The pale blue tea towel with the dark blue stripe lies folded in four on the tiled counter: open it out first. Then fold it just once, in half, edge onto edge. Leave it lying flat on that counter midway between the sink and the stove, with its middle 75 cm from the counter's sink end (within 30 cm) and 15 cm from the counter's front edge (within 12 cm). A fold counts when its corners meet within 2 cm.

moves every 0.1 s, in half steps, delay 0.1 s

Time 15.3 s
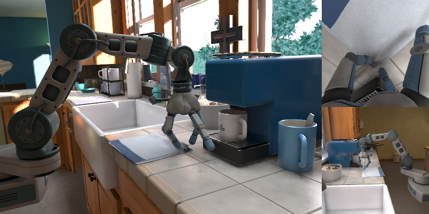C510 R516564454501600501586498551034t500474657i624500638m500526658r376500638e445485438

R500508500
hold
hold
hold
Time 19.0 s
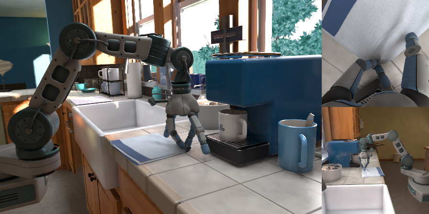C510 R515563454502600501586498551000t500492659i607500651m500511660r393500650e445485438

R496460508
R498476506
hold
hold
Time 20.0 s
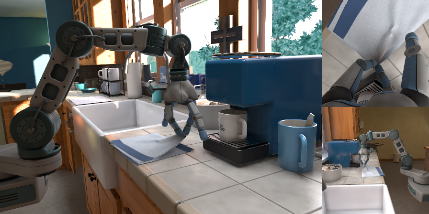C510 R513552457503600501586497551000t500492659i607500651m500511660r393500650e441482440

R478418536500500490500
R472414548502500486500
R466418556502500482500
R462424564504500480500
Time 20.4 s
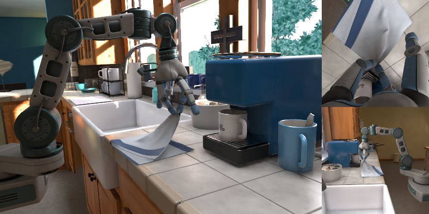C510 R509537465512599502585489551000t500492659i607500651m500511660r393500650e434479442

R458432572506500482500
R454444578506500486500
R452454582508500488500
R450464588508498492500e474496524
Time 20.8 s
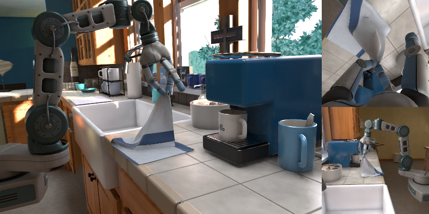C510 R500523481525597507583476550000t500492659i607500651m500511660r393500650e422475447

R450474586508498496500
R450486592506498500500
R448496594506500502500
R448506594504500506500
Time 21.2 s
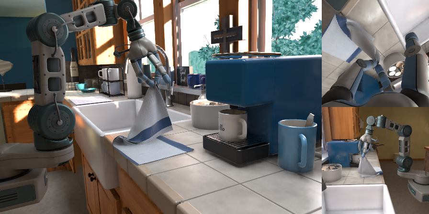C510 R489518500527595512582470550000t500492659i607500651m500511660r393500650e417474453

R450516590502498508500
R452526590500498510500
R452536586498500514500
R454544582496500516500
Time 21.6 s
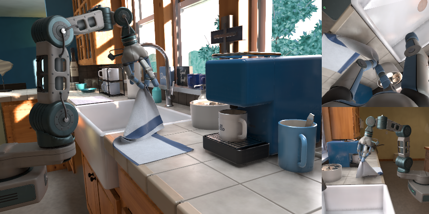C510 R478523520521597513583475550000t500492659i607500651m500511660r393500650e418475461

R456552580494498516500
R460560576492498518500
R464568570490500518500
R468574560490500516500e540540544
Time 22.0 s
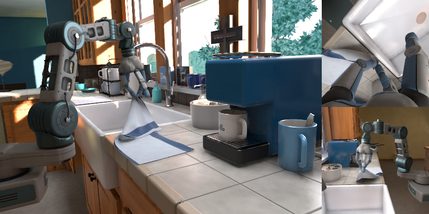C510 R468537538508600506586490551000t500492659i607500651m500511660r393500650e425479475

R472576554492500514500e540544538
R478576540494500510500e530538534
R484574534496500506500
R486570526
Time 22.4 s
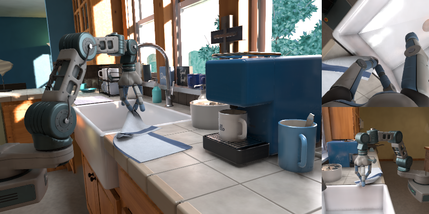C510 R463551547501600500586499551000t500492659i607500651m500511660r393500650e430485482

R488562522
R492552516
R494542512
R496524506
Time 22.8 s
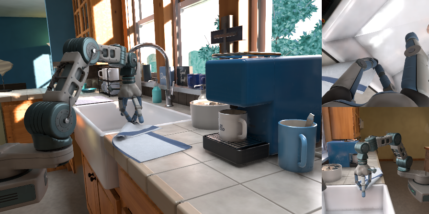C510 R461564551500600500586500551000t500492659i607500651m500511660r393500650e431489486

R498508502
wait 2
Rt500506497i501500499m500490495r498500499
Rt500496498i508500495m500500497r493500495
Rt500485500i514500490m500511498r489500492
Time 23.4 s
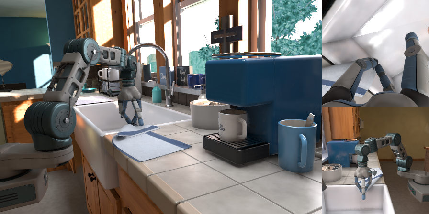C510 R460566552500600500586500551000t500492659i608500650m500511660r392500650e431489487

Rt500483499i514500489m500515498r489500492
Rt500486499m500514499
Ri505500495m500508500r495500496
Rt500498500r496500497
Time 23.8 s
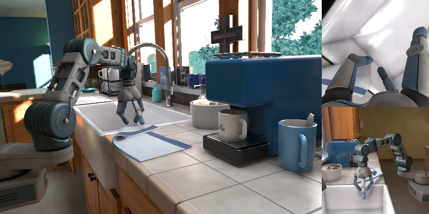C510 R460566552500600500586500551028t500476658i622500640m500523657r381500642e431489487

Rr496500497
hold
hold
Rr499500499
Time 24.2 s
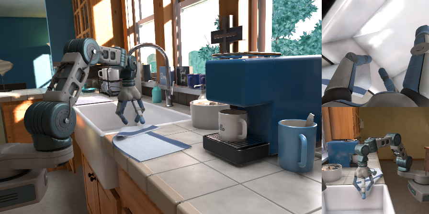C510 R460566552500600500586500551034t500474658i624500638m500526657r377500639e431489487

hold
hold
hold
hold
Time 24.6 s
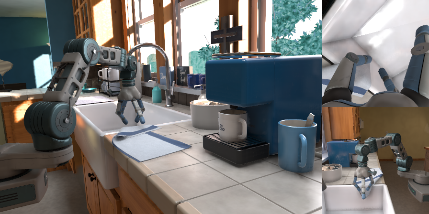C510 R460566552500600500586500551034t500474658i624500638m500526657r376500638e431489487

hold
hold
R500476500500498500500
R504454496500490500500
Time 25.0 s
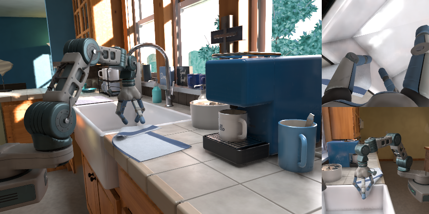C510 R460566552500600500586500551034t500474658i624500638m500526657r376500638e431489487

R518452480500460500500
R534464462500430500500
R542478452500414500500
R542488452500408500500
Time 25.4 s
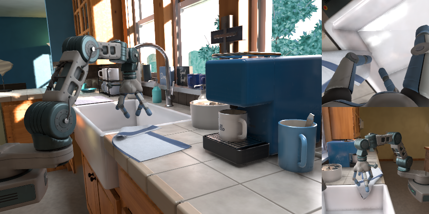C510 R464557548500600500568500573034t500474658i624500638m500526657r376500638e431487483

R542492452498406500500e516506470
R544492450498406500500
R542492452500406500500
R540492454500408500500
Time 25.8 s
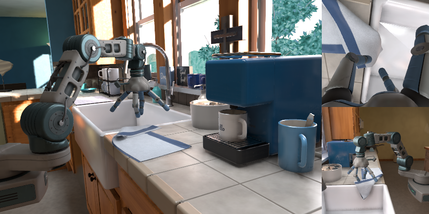C510 R473555537500600500506500600034t500474658i624500638m500526657r376500638e435487476

R538492456500414500500
R536492458500422498500
R528494468500438498500
R518496480498458500500
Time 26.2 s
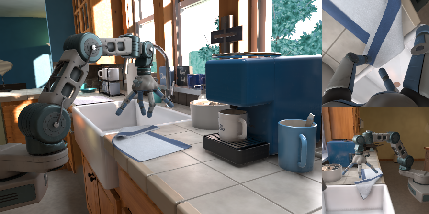C510 R482553527500600500440500580034t500474658i624500638m500526657r376500638e438487469

R510498490498478500500
hold
hold
hold
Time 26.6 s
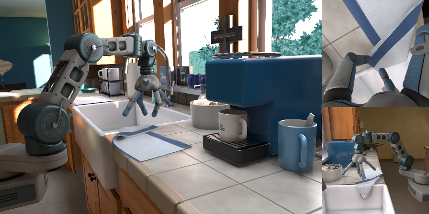C510 R484553525500600500429500571034t500474658i624500638m500526657r376500638e438487469

R512508502500488500500
R522516502502478500500
R524534502502476502500
R518546502500482502500
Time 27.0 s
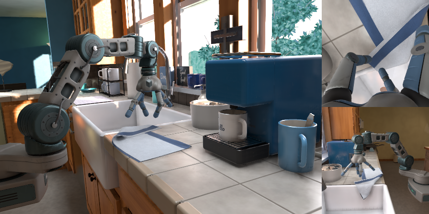C510 R486554525500600500424500565034t500474658i624500638m500526657r376500638e440488470

R510546502500490500500
R504538500
R500526500
R500516500
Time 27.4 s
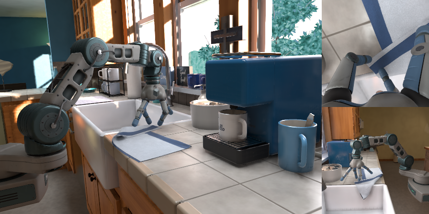C510 R489564525499600500418499558034t500474658i624500638m500526657r376500638e442491471

R500512502
R500510500
hold
hold
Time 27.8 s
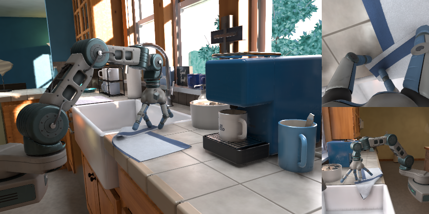C510 R489567525499600500418499558034t500474658i624500638m500526657r376500638e442492471

hold
R498502502t500506500m500495500
R496500502
R494500502t500506500m500495500
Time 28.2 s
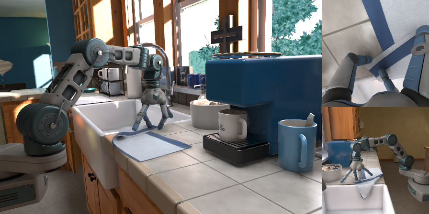C510 R488567526499600501418499558028t500477658i624500638m500524657r376500638e442492471

R496502502t500506500m500495500
R496500504t500506500m500495500
R496500504t500506499m500495500
R496500504t500506499m500495500
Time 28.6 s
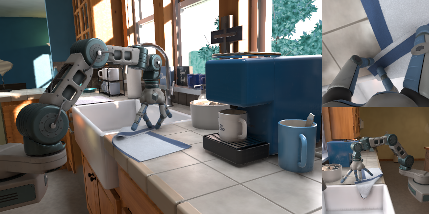C510 R487567526499600500418499558015t500484658i624500638m500518657r376500638e442491471

R494500504t500505500m500495500
Rt500504500m500495500
R496500502t500505500m500495500
R494500504t500505500m500495500
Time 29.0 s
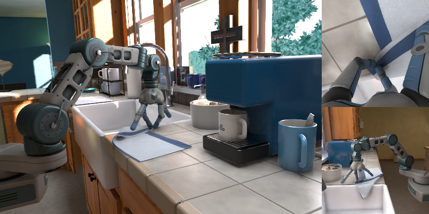C510 R487567527499600500418499558004t500490658i624500638m500513658r376500638e441491472

Rt500505500m500495500
R496500504t500506500m500495500
R496502504m500494499
Rt500502499m500492499
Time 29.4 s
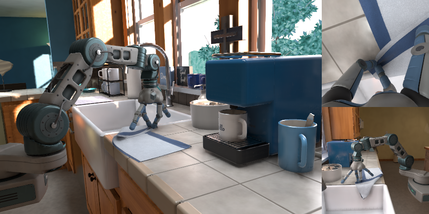C510 R486566527499600501418499558000t500493659i624500638m500511659r376500638e441491472

Rt500507496i499500501m500492496r501500501
Rt500510495i497500503m500489494r506500505
Ri495500504r507500506
R498502500i494500505r507500506
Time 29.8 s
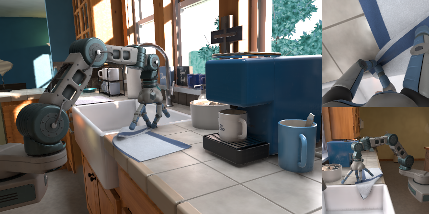C510 R485566528499600501418499558000t500493660i622500639m500510660r379500640e441491472

R496492500i493500505r507500505
R494478500i495500504r507500505
R492464500i495500504r507500505
R492460502i496500503r506500504
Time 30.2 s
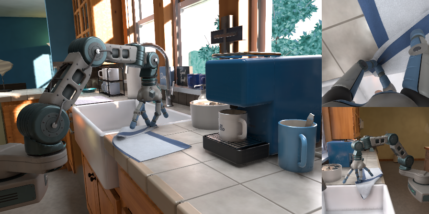C510 R484563528499600500418499558000t500494660i615500645m500511660r387500647e440490472

R492466500i495500503r505500503e496498496
R494474500i495500504
hold
R500496502i496500503
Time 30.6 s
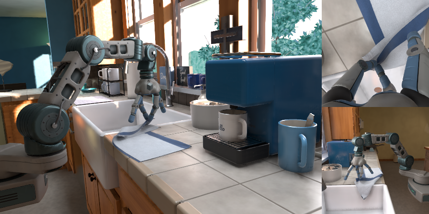C510 R483557528499600501418499558000t500494659i610500649m500511660r393500650e439489471

hold
hold
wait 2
R486482498500492500500
R470462498500482498500
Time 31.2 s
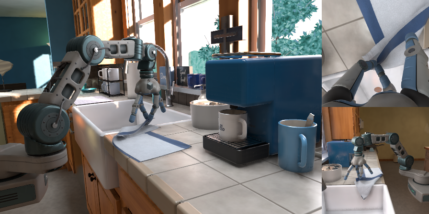C510 R483556528499600500418499558000t500494659i607500651m500511660r393500651e439489471

R448446498500474498500
R428444498498468500500
R410454498500468500500
R398466498500470498500
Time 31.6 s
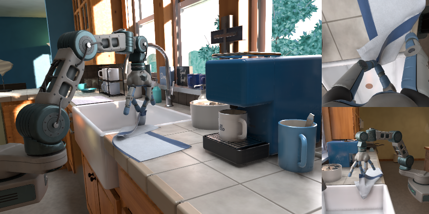C510 R473547528500600500409500542000t500494659i607500651m500511660r393500651e432485468

R392484496500472498500
R392500496500472500500
R394516496498472502500
R398528496498472504500
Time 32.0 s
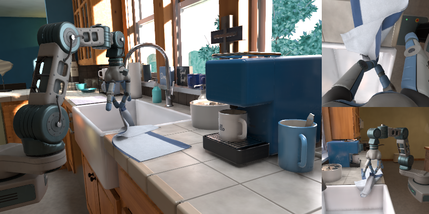C510 R450543527502600501402501522000t500494659i607500651m500511660r393500651e421479460

R404544498498472504500
R414556496500472502500
R432562498500474502500
R450562498500476502500
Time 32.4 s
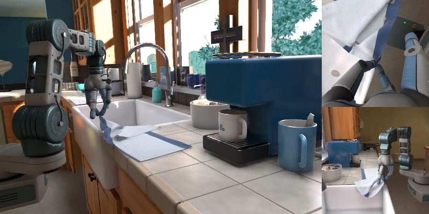C510 R428553526501600500400501498000t500494659i607500651m500511660r393500651e415477456

R466554500500480502500
R476540500500486500500
R486522500500492500500
R496508500
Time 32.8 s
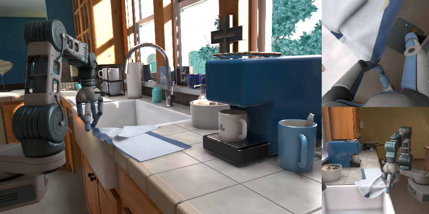C510 R421563526500600500401500486000t500495659i607500651m500511660r393500651e414478457

hold
hold
hold
hold
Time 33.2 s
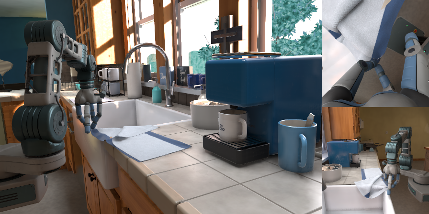C510 R420564526500600500401500485000t500495659i607500651m500511660r393500651e414478458

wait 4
R492502508e496508504
R484502514
R480502518
R482504518
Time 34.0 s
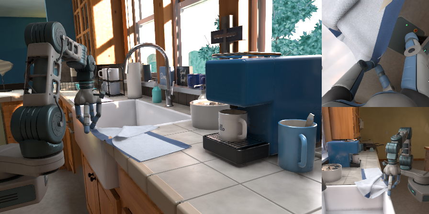C510 R419564528500600500401500485000t500495659i607500651m500511660r393500651e413479459

hold
R496500504
hold
hold
